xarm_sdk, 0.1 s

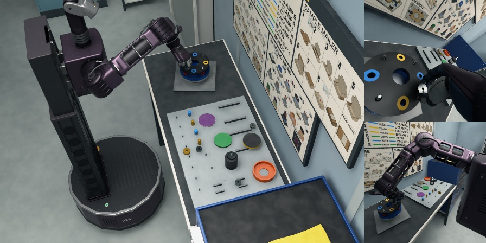R 463 56 120, 1 0 -100, 47 -88 0, 18, tips 11 23 104, 20 54 105, 5 53 104, -8 35 47, -18 35 43. Base. Camera 129 -1400 1577, 12 61 -78, 96 -28 -7
arm.set_servo_cartesian([463.3, 56.3, 119.8, 179.9, -0.4, 27.8])
arm.set_gripper_position(188)
arm.move_thumb(10.8, 22.8, 104.5)
arm.move_index(19.6, 53.7, 105.1)
arm.move_middle(5.1, 52.7, 104.4)
arm.move_ring(-8.3, 35.2, 47.1)
arm.move_little(-18.1, 35.0, 42.6)
base.move(0.0, 0.0, 0.0)

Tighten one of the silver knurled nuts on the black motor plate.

arm.set_servo_cartesian([464.3, 55.2, 120.3, 180.1, -0.3, 27.9])
arm.set_gripper_position(210)
arm.move_thumb(10.8, 20.8, 104.5)
arm.move_index(19.6, 55.7, 105.0)
arm.move_middle(5.1, 54.7, 104.4)
arm.move_ring(-8.8, 34.5, 47.6)
arm.move_little(-17.8, 35.0, 42.5)
base.move(-0.1, -0.1, 0.0)
